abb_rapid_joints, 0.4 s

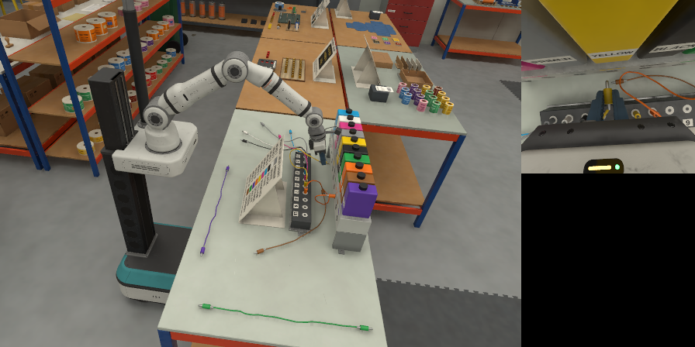R joints -1 49 76 -1 35 2, 787 15 160, 34 0 -94, 0 -100 0, 14. Torso joints 604. Base. Camera 599 -1275 1066, -5 78 -62, 99 12 7
MoveAbsJ [-1.3,48.6,76.1,-0.7,35.4,1.8], vmax, fine, tool0;
g_MoveTo 13.5;
Set_torso [603.7];
Set_base [0.0,0.0,0.0];

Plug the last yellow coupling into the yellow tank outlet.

MoveAbsJ [-0.6,48.1,84.3,-2.0,18.1,2.3], vmax, fine, tool0;
g_MoveTo 0.0;
Set_base [0.1,0.0,0.0];
